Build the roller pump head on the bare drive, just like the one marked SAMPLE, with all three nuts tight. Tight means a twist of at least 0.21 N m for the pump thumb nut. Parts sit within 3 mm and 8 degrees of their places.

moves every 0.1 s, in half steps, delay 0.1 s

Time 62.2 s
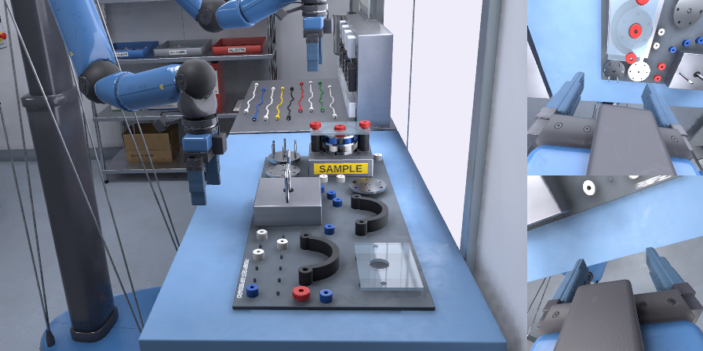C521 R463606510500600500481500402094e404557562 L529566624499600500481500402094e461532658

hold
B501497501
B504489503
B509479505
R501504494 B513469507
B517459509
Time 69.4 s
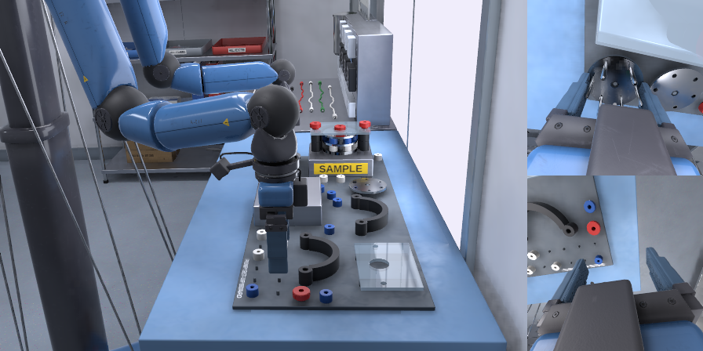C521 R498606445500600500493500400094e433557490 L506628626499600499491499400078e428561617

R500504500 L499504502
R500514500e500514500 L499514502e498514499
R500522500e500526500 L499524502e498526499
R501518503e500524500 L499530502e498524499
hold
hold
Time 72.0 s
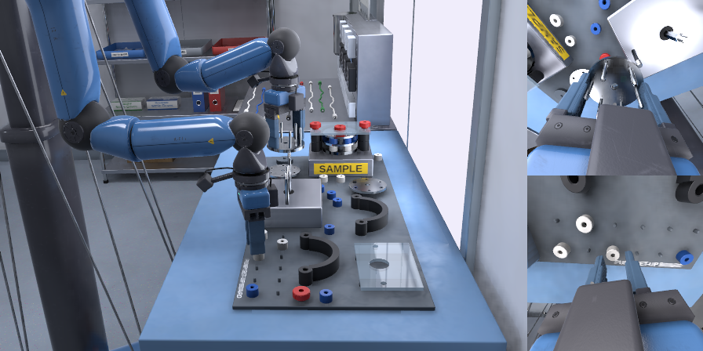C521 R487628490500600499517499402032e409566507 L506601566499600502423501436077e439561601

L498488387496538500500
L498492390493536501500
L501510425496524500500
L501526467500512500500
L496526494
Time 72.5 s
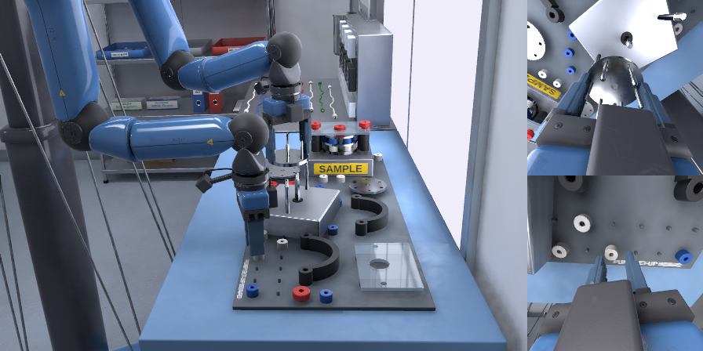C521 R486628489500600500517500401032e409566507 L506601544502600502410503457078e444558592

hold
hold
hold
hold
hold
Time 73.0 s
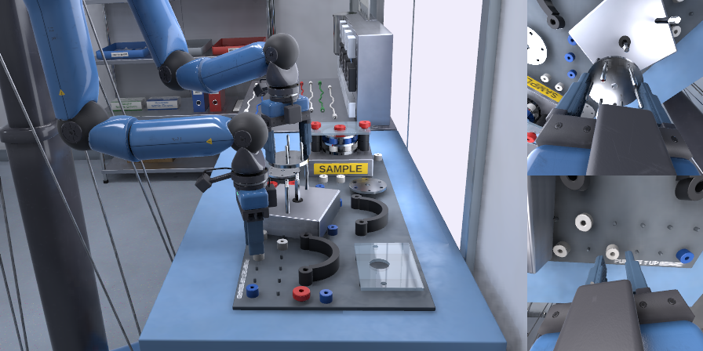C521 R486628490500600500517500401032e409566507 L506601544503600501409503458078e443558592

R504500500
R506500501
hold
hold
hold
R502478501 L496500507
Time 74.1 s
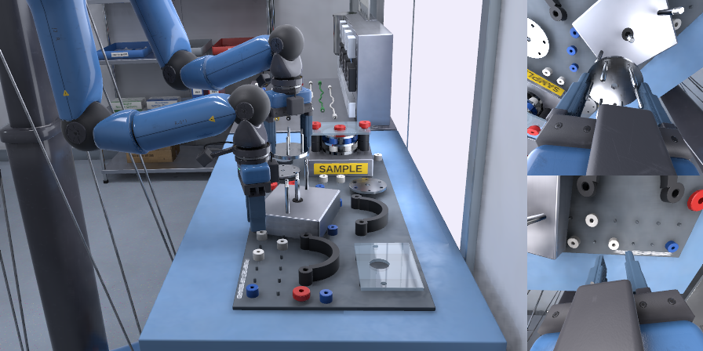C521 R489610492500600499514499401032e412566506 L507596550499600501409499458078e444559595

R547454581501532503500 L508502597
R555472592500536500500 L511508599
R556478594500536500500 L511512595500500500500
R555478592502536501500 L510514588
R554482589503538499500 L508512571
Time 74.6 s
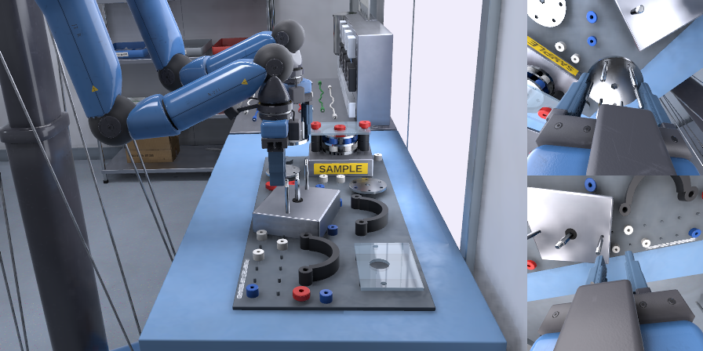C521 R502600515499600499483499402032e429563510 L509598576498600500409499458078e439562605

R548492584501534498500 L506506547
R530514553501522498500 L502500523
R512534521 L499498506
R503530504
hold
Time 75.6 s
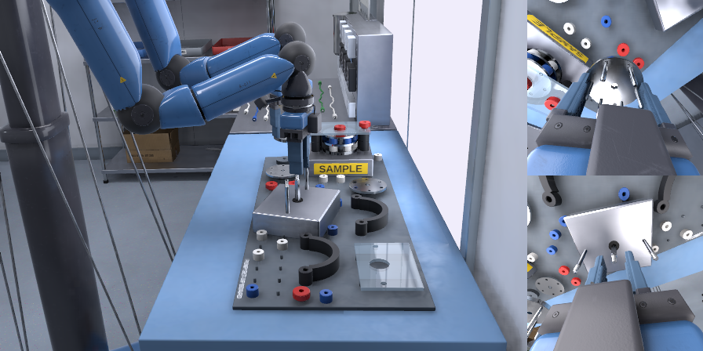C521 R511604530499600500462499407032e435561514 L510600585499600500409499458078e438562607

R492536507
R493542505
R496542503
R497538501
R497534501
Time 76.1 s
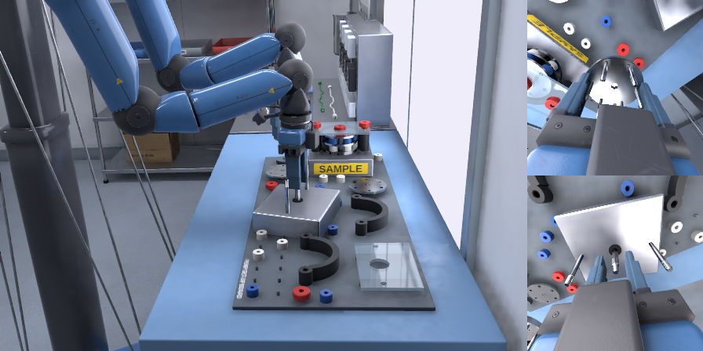C521 R510615531499600500463499407032e433562513 L510600585499600500409499458078e438562607

R499528502
R500516500
hold
hold
R498498499500500500468
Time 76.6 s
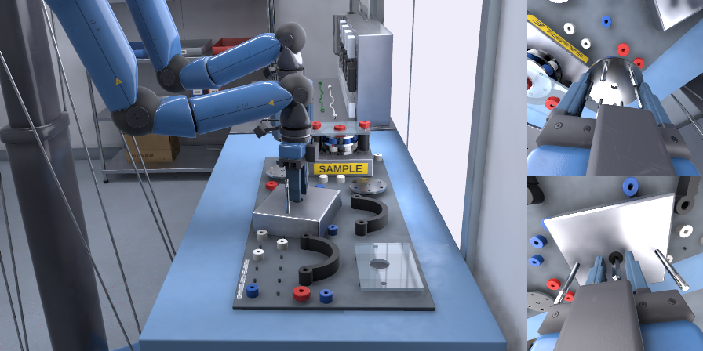C521 R510620531499600500463499407032e433562513 L510600585499600500409499458078e438562607

hold
hold
hold
hold
hold
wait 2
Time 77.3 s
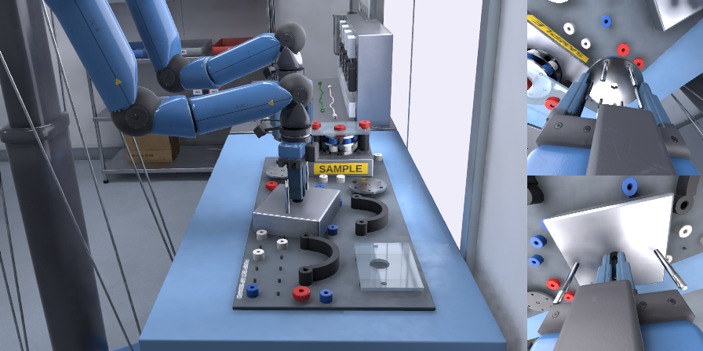C521 R510620531499600500462500407010e432562513 L510600585499600500409499458078e438562607

R497500501500500500500
R488500507
R478500514
R469500518
R465500521
R466500523500498500500
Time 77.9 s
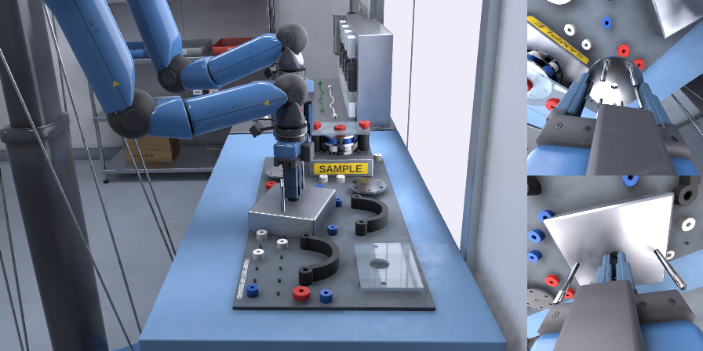C521 R506620534499600500462500407010e429563513 L511600585499600501409499458078e438562607

R471500523500494500500
R485500526500486500500
R497500528500478500500
R504500529500474500500
R507500530500472500500
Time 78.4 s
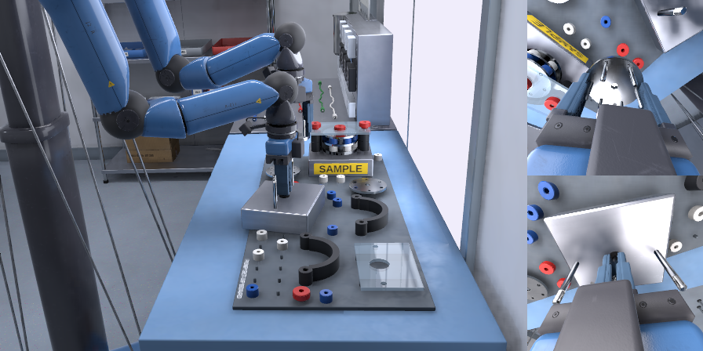C521 R503620539500600500474500403010e428563514 L510600585499600501409499458078e438562607

R509500531500472500500
R508500529500474500500
R504500520500482500500
hold
hold
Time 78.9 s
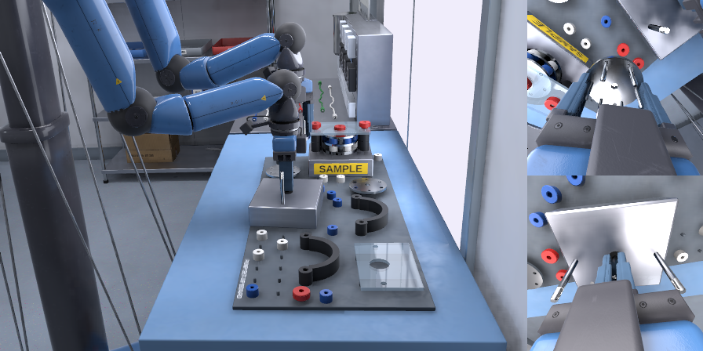C521 R504620544499600500490500401010e430562516 L510600585499600501409499458078e438562607

hold
R499498502500500500500
hold
hold
hold
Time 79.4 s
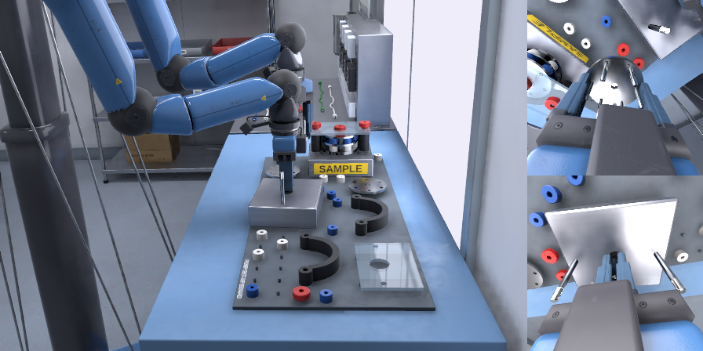C521 R504620544499600500489500401010e430563516 L510600585499600500409499458078e438562607

R498498499500500500500
hold
hold
hold
R498498499500500500520
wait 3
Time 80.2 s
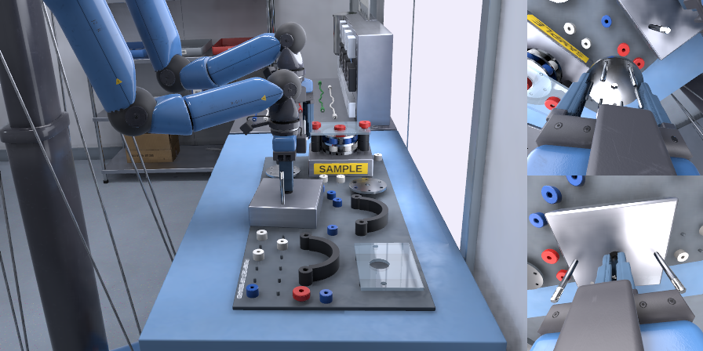C521 R504620544499600500489500401017e430562516 L510600585499600500409499458078e438562607

hold
R499500502
R499494502500498500500 L499496497
R501474503500496500500 L498492490
R499450502 L497488479500502500500
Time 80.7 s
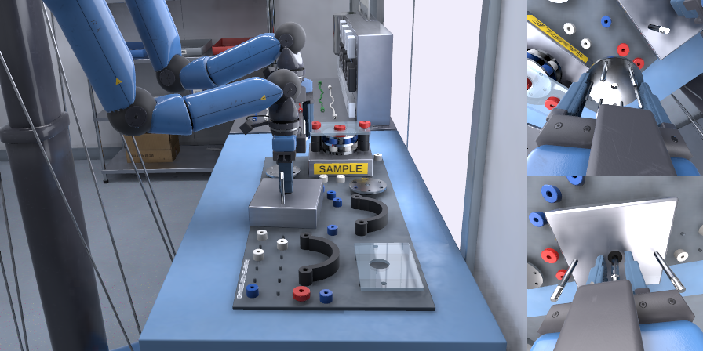C521 R504619544499600500490500400030e430562516 L510600585499600500409499458078e438562607

R496422496500498500500 L494486463
R486410480500494500505 L491490451500504500500
R470436447500488500500 L491492433500506500500
R456476418500482500500 L489494419500506500500
R449504404499478502500 L489494410499506497500
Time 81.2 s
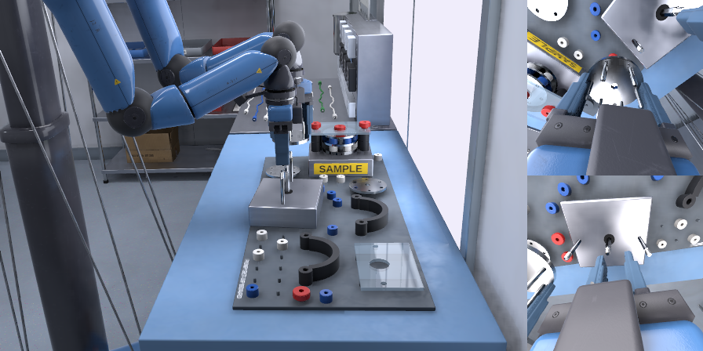C521 R500601536500600500497500400034e425564513 L509598571499600501408499461078e440561602

R448522403499478502497 L488496407498506499500
R452542412500480500500 L487496404500506500500
R459564429498482499500 L488500412500506500500
R474586458497488501507 L491510437498504499500
R488598483 L494516466498502499500
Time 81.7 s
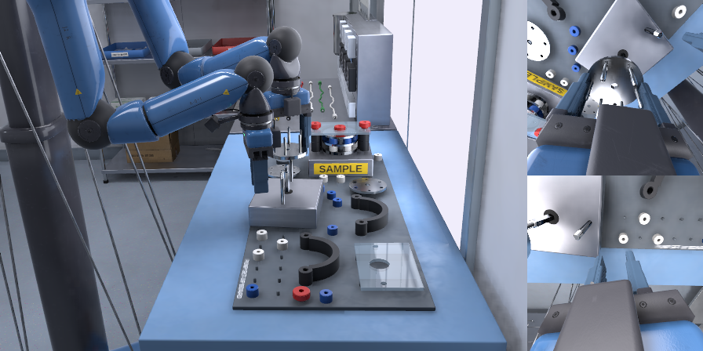C521 R488612514500600500516500401032e410566508 L505598546499600501406500466078e444558592

R495582497 L499510488
R497556501
R500528500 L499496502
hold
R498498499
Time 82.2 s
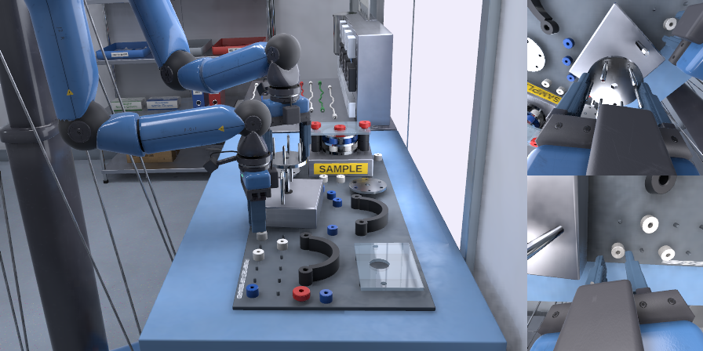C521 R488628513499600500517500401032e408566507 L505601544500600500406500467078e444558592

hold
hold
hold
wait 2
R497498501
hold
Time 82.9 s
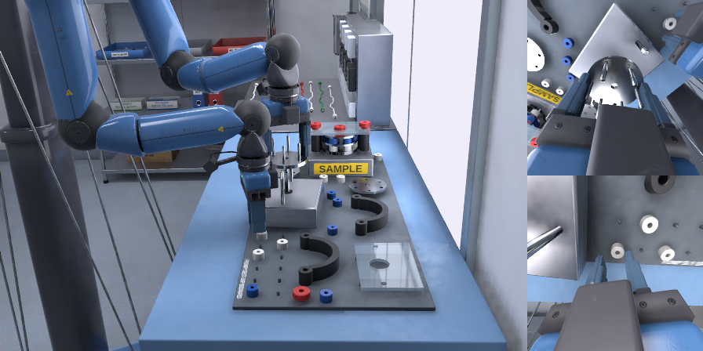C521 R487628513499600500517500401032e408566507 L505601544500600500406500467078e444558592

R497500501 L499496502
R497500501
hold
hold
R500508496 L498506499498502499500
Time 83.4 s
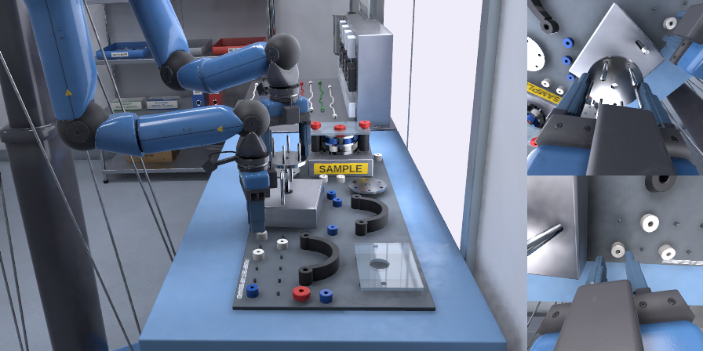C521 R487628513499600500517500401032e408566507 L505601544500600500406500467078e443558592

R501518489500498500500 L496516498
R502524492 L497522501
R501526498 L497524501
R500516500 L499530502
L500534500
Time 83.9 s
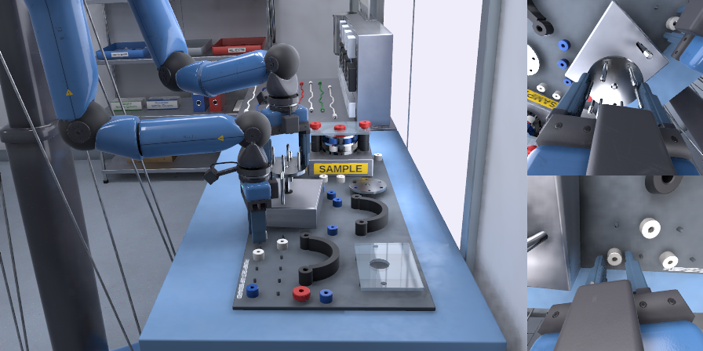C521 R487634511499600500517500402032e409566507 L505608544500600499405500468078e442559593

L497540501499500502500
L497542501
L499536502
L497524501
L497510501
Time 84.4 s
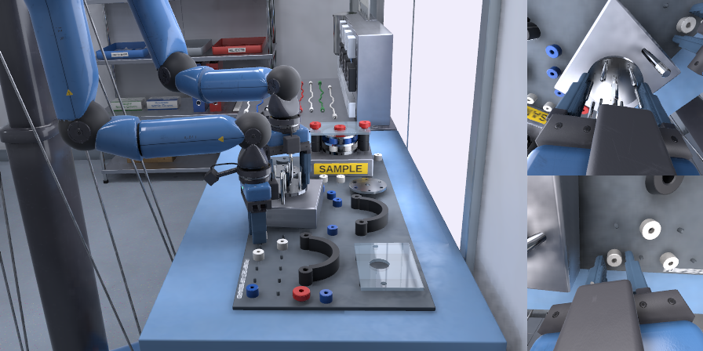C521 R487634511499600500517500402032e409566507 L505619544500600499405499467078e442559593

hold
hold
L499496502500500500500
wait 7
R499500502500500500483 L497498501500500500514
L497498501500500500508
hold
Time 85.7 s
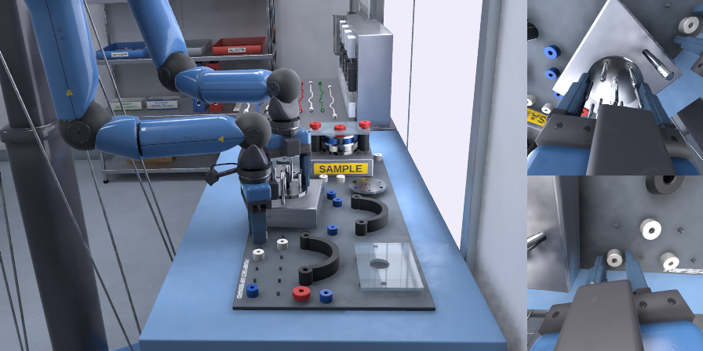C521 R487634511499600500517500402032e409566507 L505619544500600498405499468082e442559593

R498498499
L500500500
hold
R500498500 L500496500
R500492500500500500492 L500476500
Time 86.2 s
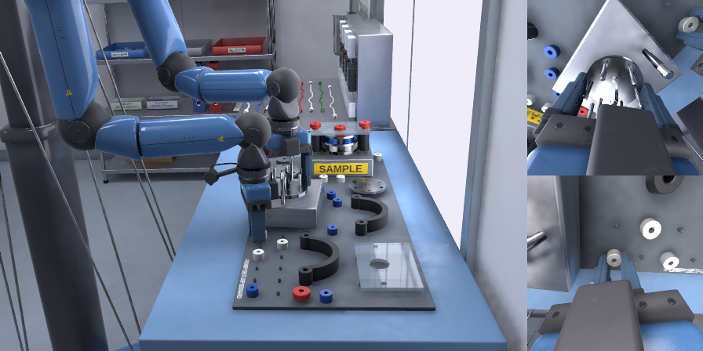C521 R487633511499600500517500402021e409566507 L505619544500600499405499468086e442559593

R500484500 L502450501
R500480500 L504422504502492501500
R501476503 L510414512502478501460
R502466510500498500500 L523442529500450500460
R504456520500496500500 L537482547501424503460
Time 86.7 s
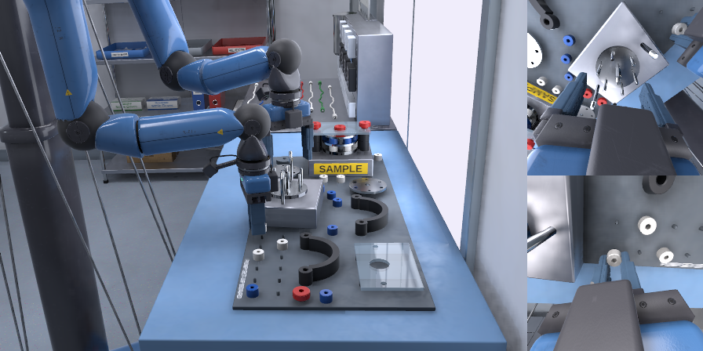C521 R487627512500600500518500402021e408566507 L508601547500600499414500450086e444558593

R508452533500496500500 L544510555501414503500
R512452544500494500500 L547524554502412501460
R513452551500492500500 L545530553500412500471
R511452554502492501500 L545530553500412500500
R514452558502490501500 L543530553500412500500
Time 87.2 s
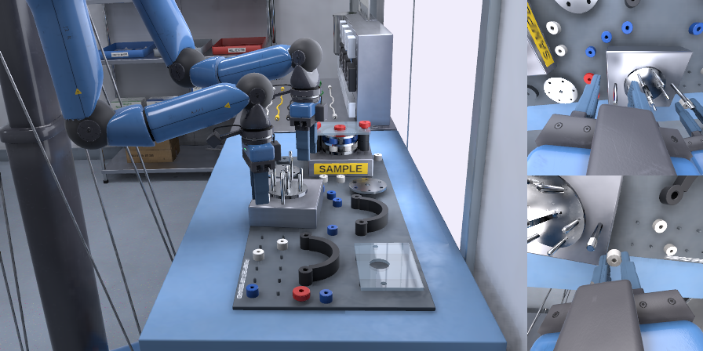C521 R490614524500600500524500403021e413566509 L520607561499600499480499402046e449557597

R514454563500490500500 L543530553500414500500
R514456563500490500500 L543530553502414501500
R510462556502492501500 L543530553502412501500
R507484539502494501500 L543532553501412498500
R503506521 L545530553501412498500
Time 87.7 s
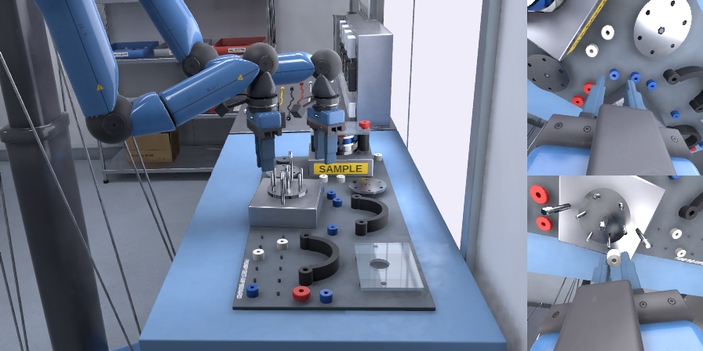C521 R494604539500600500532500405021e421565513 L532616575499600499559500419032e457554601

R501510507 L543530553501414498500
L540532546501422498500
L525540530500448500500
L512542512500474500500
L503526504
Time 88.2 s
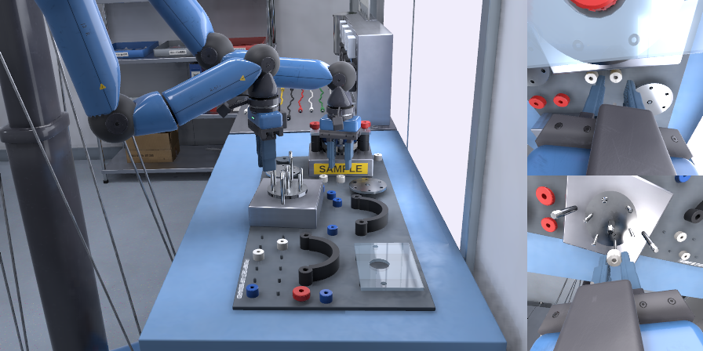C521 R494605540500600500532500405021e421565513 L541627585499600499594500466032e466549603

hold
hold
hold
hold
hold
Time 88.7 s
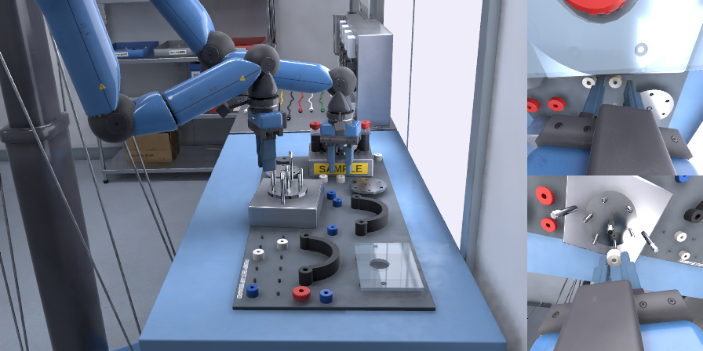C521 R494605540500600500532500405021e421565513 L541628585500600499594500466032e466549603

L501500498
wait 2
L500500500
R500508500 L498510499
R500518500 L498520499
R500524500 L498526499
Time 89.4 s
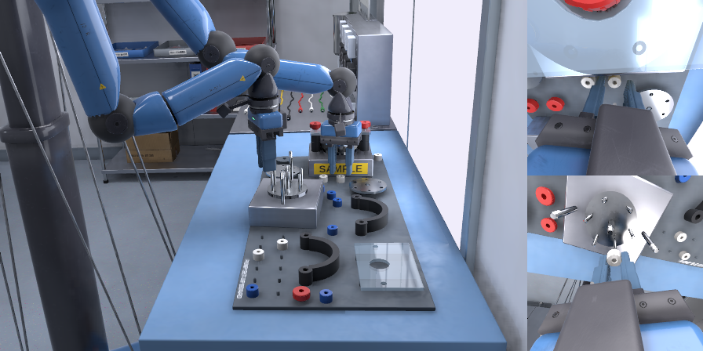C521 R494607540500600500532500405021e421565513 L541629585500600499594500466032e466548603

R501530498 L498524499
R498538499 L498514499
R499542502
R499534502
R498524499
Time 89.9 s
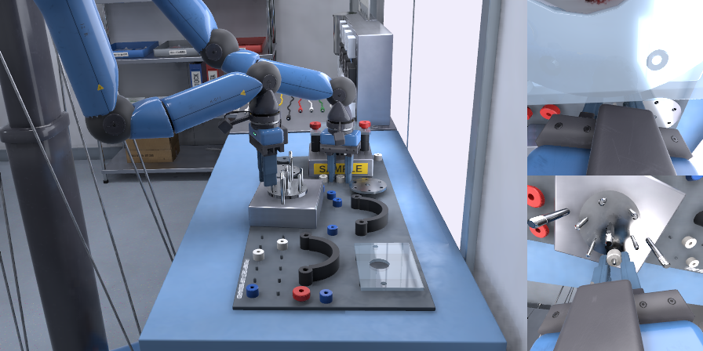C521 R494616540499600500532500405021e420565512 L541633585500600499594500466032e468547602

R498512499
hold
L500500500
hold
R500500500500500500515 L500500500500500500483
R500500500500500500507
hold
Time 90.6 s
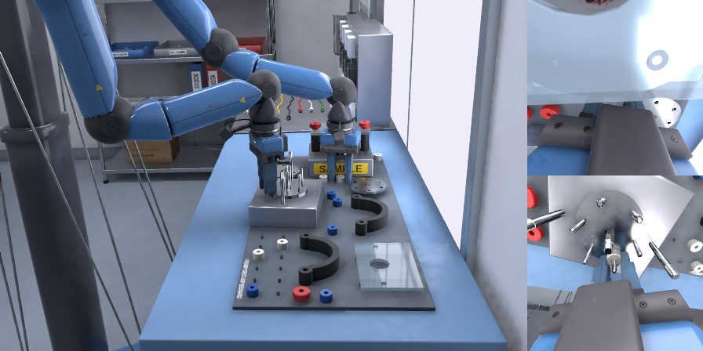C521 R494619540500600500532500405021e420565512 L541633585500600499594500466032e468547602

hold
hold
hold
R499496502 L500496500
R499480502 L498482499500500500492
